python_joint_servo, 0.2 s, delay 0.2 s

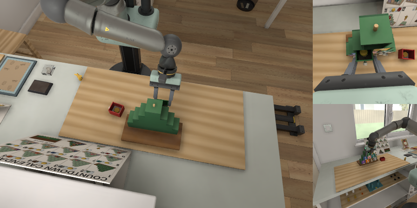R joints 9 63 80 109 -97 77 101, 497 337 142, 48 1 -88, 2 -100 1, 47. Torso joints 476. Base. Camera 855 366 819, -45 -7 -89, -18 98 2
arm.servo_j([0.150, 1.106, 1.395, 1.907, -1.685, 1.341, 1.765])
arm.gripper.move(0.047)
torso.move(0.476)
base.move(0.000, 0.000, 0.000)

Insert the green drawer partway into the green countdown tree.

arm.servo_j([0.150, 1.115, 1.392, 1.863, -1.665, 1.333, 1.727])
arm.gripper.move(0.044)
